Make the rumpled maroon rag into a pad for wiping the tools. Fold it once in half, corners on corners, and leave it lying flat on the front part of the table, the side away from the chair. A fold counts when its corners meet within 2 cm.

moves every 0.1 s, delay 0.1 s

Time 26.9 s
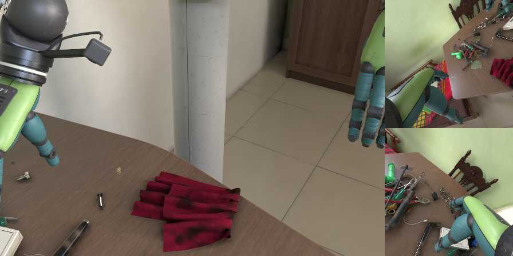C535 R442594353499600500456499410096t515488623i521606624m504606625r487607622l472604602e408579441 L557579372500600500543500590096t515512623i521394624m504394625r487393622l472396602e617574448

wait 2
Li501500500r500511501l500502501
Li502500500m501500500r500542494l502524507
Lm502500500r502564467l506554496
Lr503553448l507562468
Li501500500r502524454l504539454
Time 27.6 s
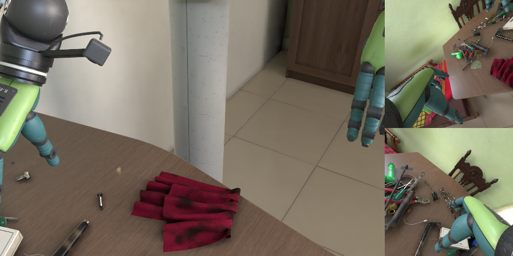C535 R442594353499600500456499410096t515488623i521606624m504606625r487607622l472604602e408579441 L557579372500600500543500590096t515512623i523395624m505394625r488448604l476435606e617574448

Lr501504475l502513462
Ll500499484
Lr500500497l501500495
Lr500500498
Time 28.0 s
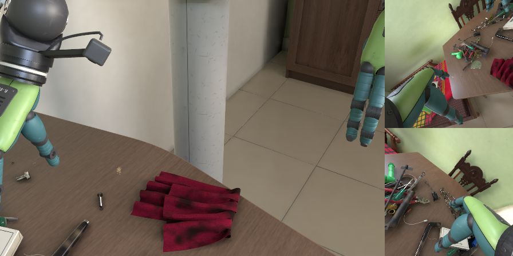C535 R442594353499600500456499410096t515488623i521606624m504606625r487607622l472604602e408579441 L557579372500600500543500590096t515512623i524395624m506394625r490460567l479461561e617574448

Ri501500500r500489501l500498501 Ll501500498
Ri502500500m501500500r500458494l502476507 Ll500500499
Rm502500500r502436467l506446496
Rr503448447l507438468
Ri501500500r502476454l504461454
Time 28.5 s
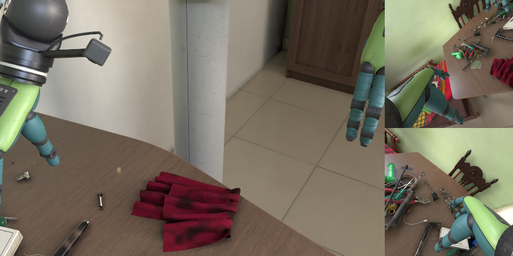C535 R442594353499600500456499410096t515488623i523605624m505606625r488551604l476565606e408579441 L557579372500600500543500590096t515512623i524395624m506394625r490460566l479461560e617574448

Rr501496475l502487462
Rr500500493l500501483
Ri500498501r500500497l501500495 Li500502501
R501502505500497500500t500506501i500491501m500494500l501500498 L494503500500503500500t500494501i500509501m500506500
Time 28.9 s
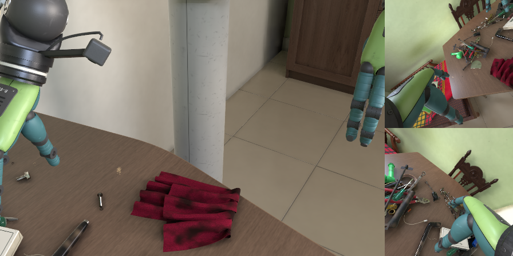C535 R442594353499600500456499410096t515488623i524605624m506606625r490540568l478539561e408579441 L557579372500600500543500590096t515512623i524395624m506394625r490460566l479461560e617574448

R503506513500492500500t500511501i500486501m500488500 L485508499501508500500t500489501i500514501m500512500
R505512523500486500500t500512501i500488500m500488500r500500499l500500499 L474513498501512501500t500489501i500512500m500512500
R507516531500483500500t500513500i500490499m500488500 L464518496501515501500t500488500i500510499m500512500
R508518536500482499500t500513500i500489500m500488500 L458521496502516501500t500487500i500511500m500512500
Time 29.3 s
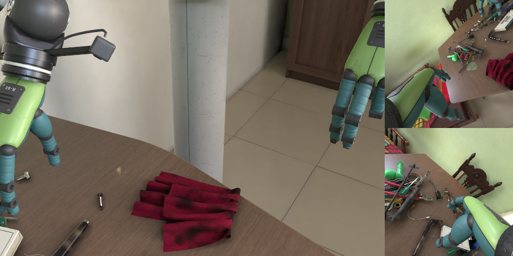C535 R443598360499600499470499405079t515499624i524591625m506595625r490540566l479539560e402583449 L549583372499600501555500584079t515501624i524409625m506406625r490460566l479461560e611577444

R508519537500482499500t500513500i500488500m500488500 L457523496502517501500t500487500i500512500m500512500
R509519537500481500500t500513500i500487500m500488500 L457522496501517501500t500487500i500513500m500512500
R509518538500481500500t500511500i500488500m501488500 L457523497502517501500t500489500i500512500m500512500
R509518538501482499500t500510500i500488500m501488500 L457522497502517501500t500490500i500512500m500512500
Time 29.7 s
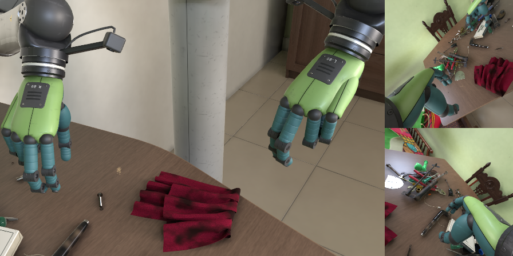C535 R447606376499600499498499400048t515515624i524576625m506580625r490540566l479539560e393586463 L530593370499600504574498567049t515486624i524424625m506420625r490460566l479461560e600581437

R510519537501481499500t500509500i500493500m500488500e479496529 L457523497501517501500t500491500i500507500m500512500
R512519535500481500500t500509500i500495500m500495500e481494526 L458522497501516501500t500491500i500505500m500505500
R514519535500482500500t500503500i500497500m500495500 L457522498502516501500t500495500i500503500m500505500
R518518533501482499500t500503500m500497500 L457523500502516501500t500497500
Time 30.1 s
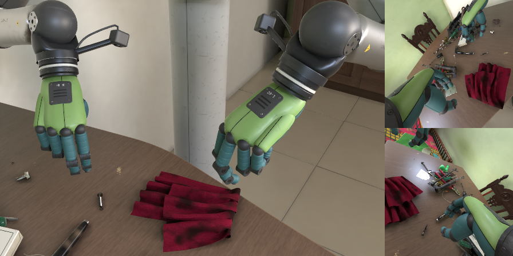C535 R452614392499600499525499403027t515526624i524567625m506568625r490540566l479539560e385585475 L512603368499600507589497546028t515475624i524433625m506432625r490460566l479461560e586584430

R522517531501481499500t500502499m500498499 L458523502501517501500m500501500
R528516527500481499500t501510498i500495499m500495498r500501498l500500498 L458524506501517502500t501493498i500504499m500504498r500499499l500500499
R532514522500482500500t500501500i500499500m500499500r500501500l501500500 L460524509501516502500t500498500i500501500m500501500r500499500
R537512517500481500500t500506499i500497499m500497499r500500499l500500499 L461525515502517501500t500496499i500502499m500502499
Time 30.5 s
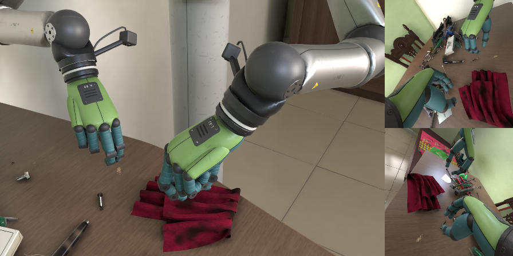C535 R463621404500600499551500414017t516531623i524563625m506564624r490540565l478539559e385586478 L494613370500599510597498522020t515471624i524437625m506435625r490460566l478461560e572585426

R539511512500481499500t499497501i500502500m500502501r500500501l500500501 L463524519502517501500t500493498i499503499m500503499r500500498l501499498
R537509510500481499500 L467522520501517501500t500501500i500499500m500499500r500501500l501500500
R531507508501482500500r500500501 L473518518501516501500t500503501r500500501
R525505506500484500500 L479514515501515501500
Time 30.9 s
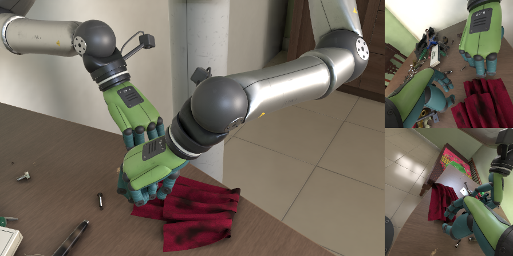C535 R478626410500600499573500432020t515530624i524564625m506565625r490541566l478539559e391589472 L478623378502599512600499497016t515468623i523438625m506437624r490460565l479461558e560586425

R518504504500488499500 L485510511501511501500l500500501
R511502503500492499500 L491506507501506500500
L497503502501503500500
L500501500
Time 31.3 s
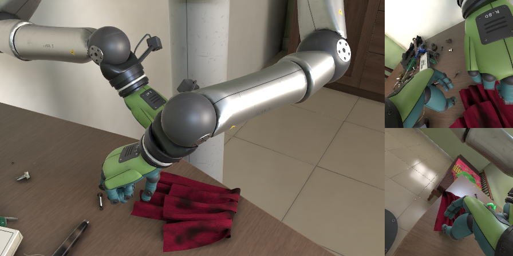C535 R485627411500600500583500444021t515529624i524564625m506565625r490540566l478539560e393589469 L473627382503599514599500483021t515471624i524436625m506435625r490459566l479461560e555585424

hold
hold
R499506499 L501505503499499500500
R498515498 L502513509498499501500
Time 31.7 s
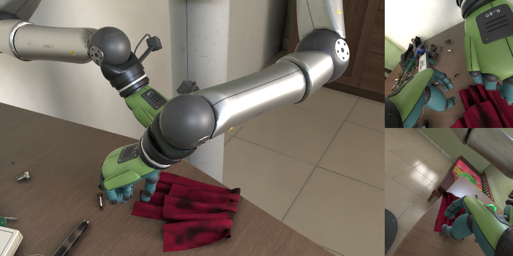C535 R485628411500600500583500444021t515529624i524564625m507565625r490540566l478539560e393589469 L473628382503599513599500483021t515471624i524436625m506435625r490459566l479461560e556586425

R497521498 L504519512497500501500
R497522499 L504522511496500500500
R498520499 L503521507496500500500
R500517500 L501517504497500501500
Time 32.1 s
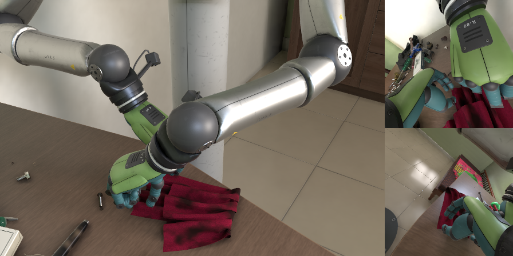C535 R484637411500600500583500444021t515529624i524564625m507565625r490540566l478539560e394591471 L474637386502600508599499483021t515471624i524436625m506435625r490459566l479461560e559590430

R500513500 L500514501497500501500
R500509500 L500511501
R500506500 L500506500
R499505500 L501507500t499499500m501500501
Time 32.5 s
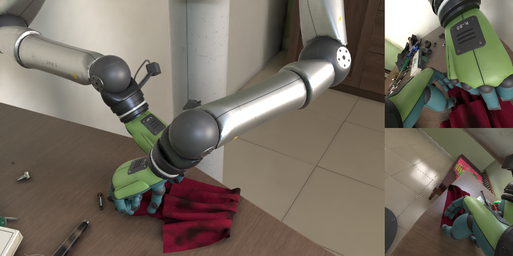C535 R484640410500600500583499444021t515528624i524564625m506565625r490540566l478539560e394591472 L474640387501600505599500483022t516472624i524436625m506435624r490459566l479461560e559591431

R499505500 Lt499498500m501499501
Lt500494499i500501500m500501500r500500498l500500499
Rt501501500i500501500 L501507501500500500500t500492498i500503499m500502499r500500497l501500497
L501506501t500486496i499506498m499505498
R499504500t501510498i500497500m500496499r500500499l501500499 L501504501t501481494i499508497m500507497r500500497
R499503500t502518495i499493498m499493497r500500497l501500497 L501502500m500506498r500500497l501500497
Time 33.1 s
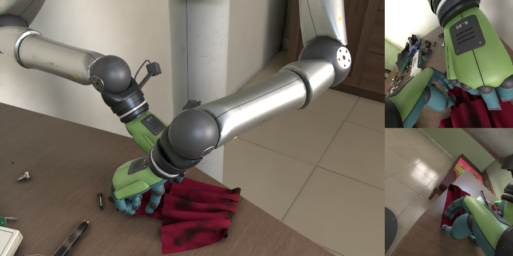C535 R484640410500600500583500444021t515528624i524565625m506565625r490540566l478539560e394591472 L474640387501600505599500483008t516463622i523440624m506439623r490460564l479461557e560592432

Rt502522493i499491497m499491496 L501501500i499505499m500504499
Ri499492497m499493497r500500497 Lt501494498m500503500r500500497
Ri499495499r500500497l501501497 Li499505499r500500497l500500498
Rt500503499m500497500 Lt501493498i500505499m500504499l500500498
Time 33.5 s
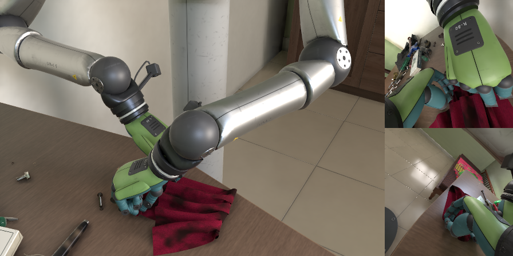C535 R484641410500600500583500444000t517548618i523557622m505556621r490540563l479539557e394591472 L474641387501600505599500483000t516455620i522443623m506443622r490460560l480461555e560592432

Rt500503499r500500497 Lt501492497i500506499m500504499r500499497
Rt501505499i500496499m500497500r500500497l500500498 Lm499505499l500499499
Ri500495499m500497499l500500498 Lt501491497i499507499l500499499
Rt501506498m500496499r500501497l500500498 Li499507498m500505498r499499499
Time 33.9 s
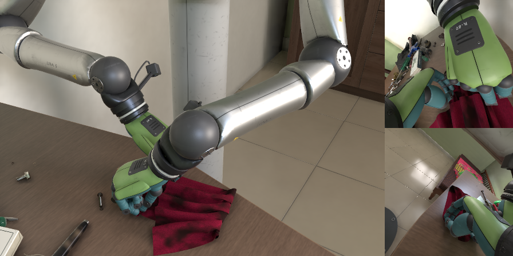C535 R484641410500600500583499444000t516548619i523556623m505555622r490540559l479540554e394591472 L474640387501600505599500483000t516455620i523444624m506445623r490459557l479460552e560592432

Rt501507498i499494499m500496499l500501498 Lt501490496m500505498r499499499l500499499
Rm500496499 Lt501489495i499508497
Ri499494498r499501499 Lr500499499l500499499
Rt501508497i499493498m500495498l500501499 Lr500499499l500499499
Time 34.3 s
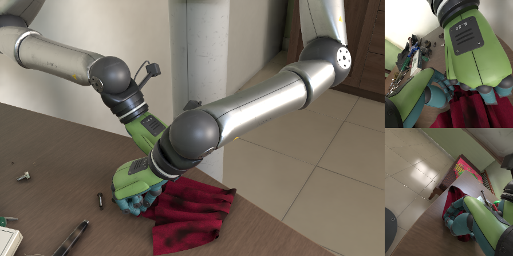C535 R484641410501600499583499444000t517548620i523555624m506553623r490542556l478542551e394591472 L474640387501600505599500483000t517455621i524445624m506447622r490457556l478458551e560592432

Rt501509496r500501499 Lm500504499
Rr500502499
Ri499492498m500495498
Lm500504498
Lt501488495
Rt500507497i498494497m500496498r500499501l500500501
Rt499499501i499499499m500501500r500498504l501499503
Rt499490503i500503500m500505501r500497508l501498507 Li498508497
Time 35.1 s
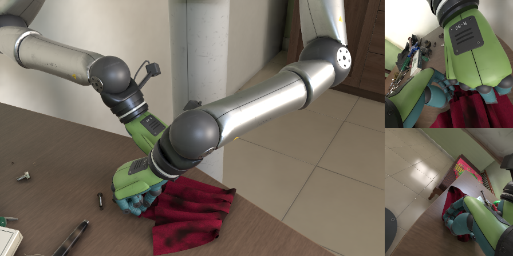C535 R484641410501600500583499444000t516547621i523555624m506552623r490542557l478541552e394591472 L474640387501600505599500483000t517454621i524445624m506448622r490457556l478458551e560592432

Rt499488503i500504501m500506502r500499506l501498505
Rt499489503i501505501l500499503
Rt499491502i501505502m500503501r500500502l500500502
Rt499489502i501508501m500506501r500500502l500500502
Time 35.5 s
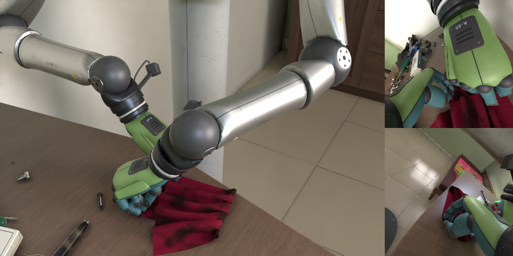C535 R484640410501600499583499444004t515539623i524558625m506558625r490541563l479539557e394591472 L474640387501600505599500483000t517454621i524445624m506448622r490457556l478458551e560592432

Rt500488502i500508501m501507501r500500502
Rt500489502i500508501m500504501r500500502l500500502
Rt500490501
Rt500488501i500506501m500504500
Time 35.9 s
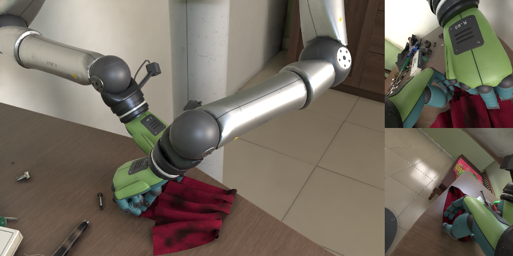C535 R484640410501600499583499444017t515532624i524564626m506563625r490541566l478539559e394591472 L474640387501600505599500483000t517454621i524445624m506448622r490457556l478458551e560592432

Rt500488501
R499499501i500505500m500505500
R499493501m500501500
R500487499t500501500i500499500
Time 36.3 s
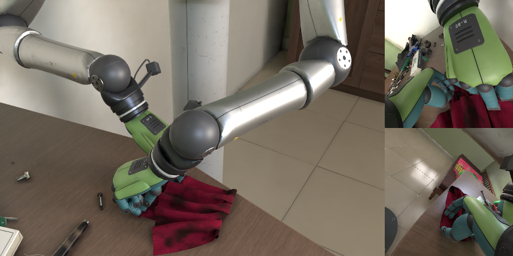C535 R484639411500600500583500444032t515521625i523569626m506567625r490541566l478539560e394591472 L474640387501600505599500483000t517454621i524445624m506448622r490457556l478458551e560592432

R500484499t501512498i500493499m500496499r500500499l501500499
R500487500t500507499i500497499m500498500r500499500l501500500
R500494500t500507498i500497499m500498499
Rt500510498i499496499m500495499r500500498l500500498
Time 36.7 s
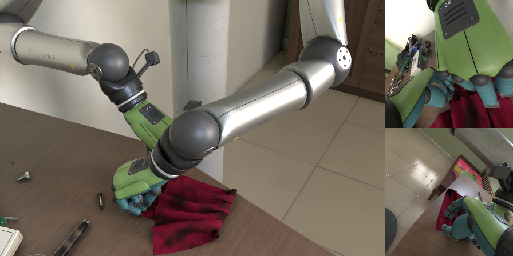C535 R484634410500600500583500444020t515529624i523565625m506564625r490540566l479539559e393590471 L474640387501600505599500483000t517454621i524445624m506448622r490457556l478458551e560592432

Rt500501500i500500501m500499500r500501500l500499500
Rt500504500i500499500m500498500r500501499l500500499
R501504500t500499500
R501510500t500499500i500500499m500501500
